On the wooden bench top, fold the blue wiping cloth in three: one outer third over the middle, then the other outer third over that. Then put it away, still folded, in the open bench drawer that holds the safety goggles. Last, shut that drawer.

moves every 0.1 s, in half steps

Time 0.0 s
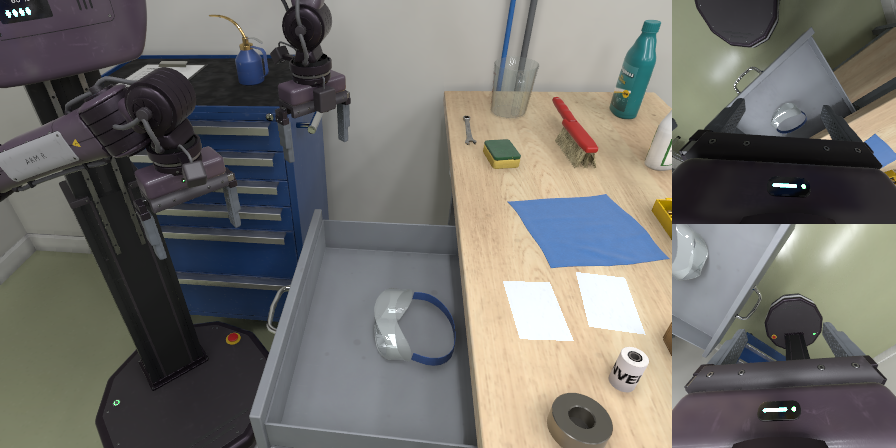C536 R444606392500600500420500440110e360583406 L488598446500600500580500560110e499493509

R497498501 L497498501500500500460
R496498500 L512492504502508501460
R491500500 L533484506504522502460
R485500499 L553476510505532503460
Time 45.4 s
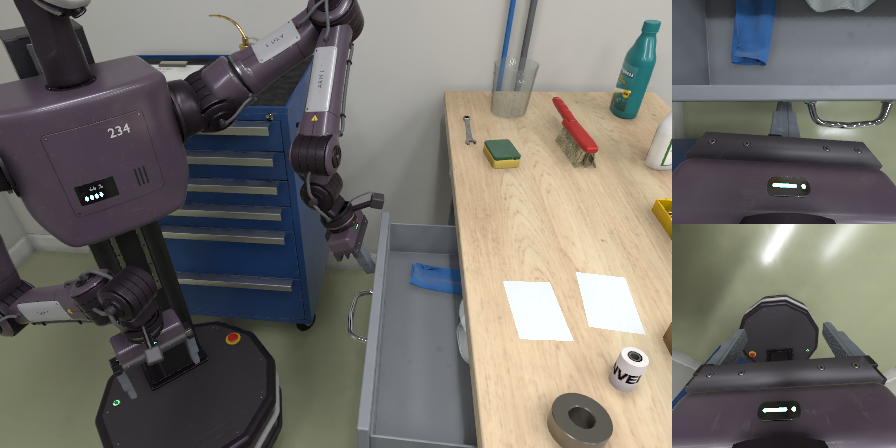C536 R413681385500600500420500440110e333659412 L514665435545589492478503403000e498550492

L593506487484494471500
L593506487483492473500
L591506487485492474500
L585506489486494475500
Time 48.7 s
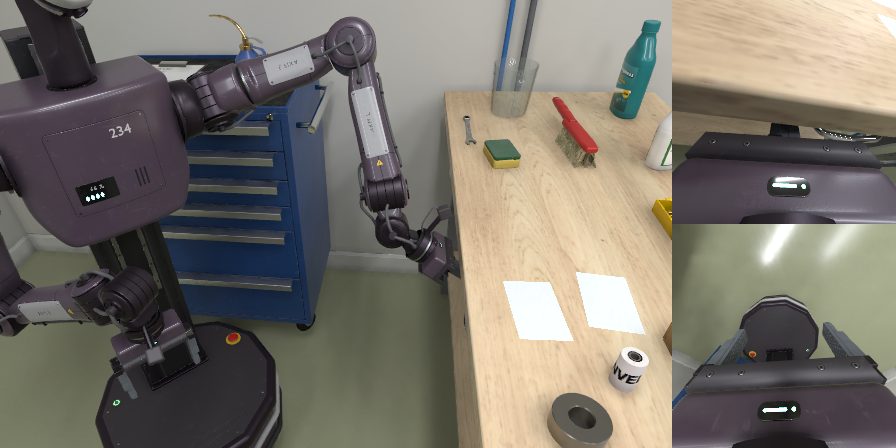C536 R413681385500600500420500440110e333659412 L568669428582553479485485402000e505563484

hold
R500500500 L479494505501500503540
L457490509501500503540
L438488510500500504540
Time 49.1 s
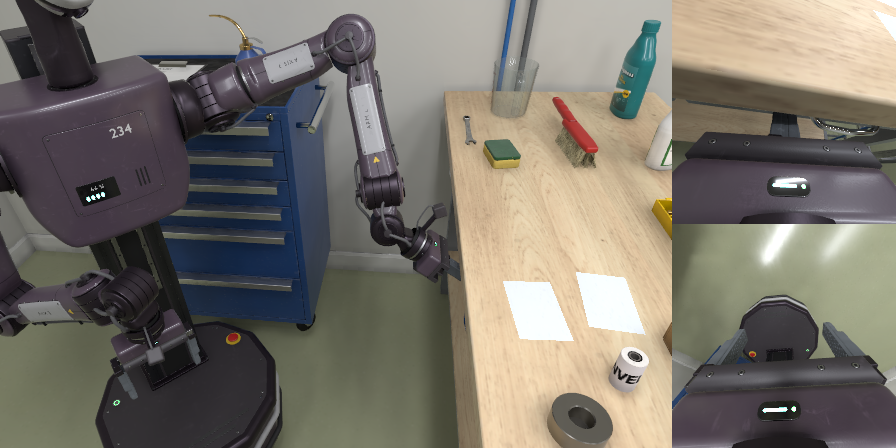C536 R413682385500600500420500440110e333659412 L563668429582554479485485402000e504562486

L429486510502502505540
L426486510502502505540
L427488513501500507540e493492521
L434488510501500507536e494496520
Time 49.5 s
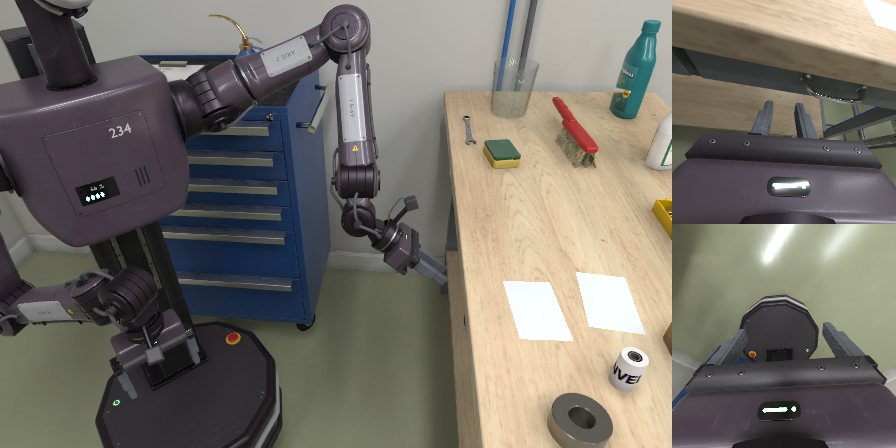C536 R413682385500600500420500440110e333659413 L547666431579558479485485402038e502560492

L441490509502500505500
R497498501 L451490508501500503500
L460492506501500503500
L478496504
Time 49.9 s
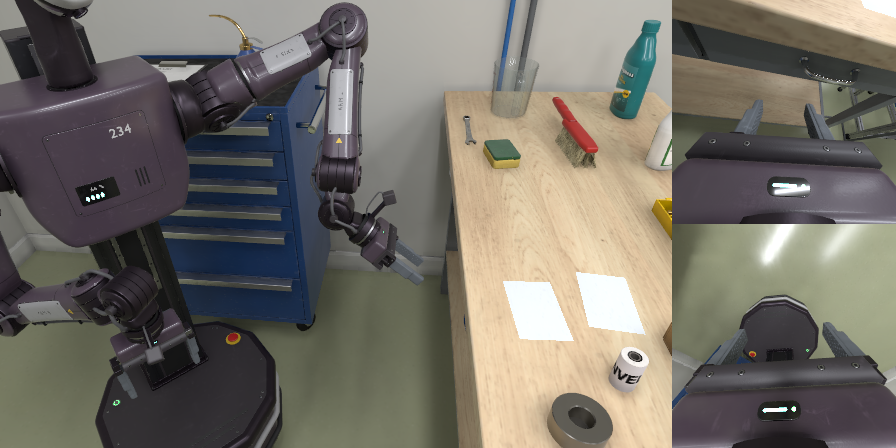C536 R413681385500600500420500440110e333660412 L536664432576561479485485402060e501561497

hold
hold
hold
hold
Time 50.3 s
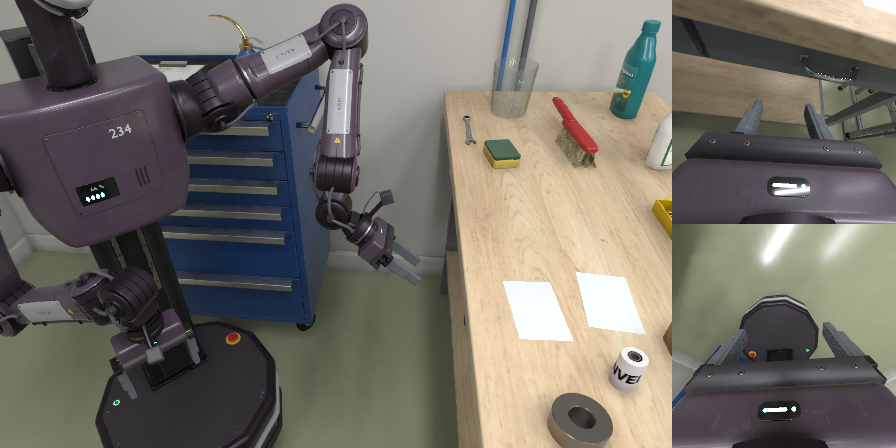C536 R413681385500600500420500440110e333660412 L536664432576561479485485402060e501561497

hold
hold
hold
hold
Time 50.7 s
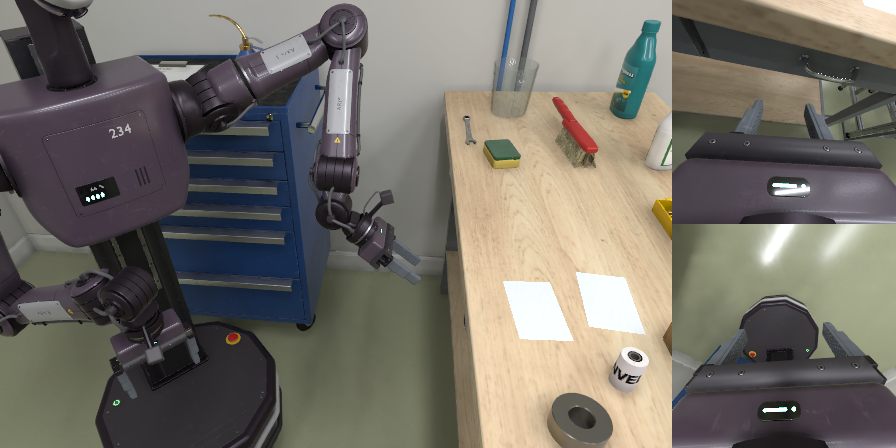C536 R413681385500600500420500440110e333660412 L536664432576561479485485402060e501561497

done
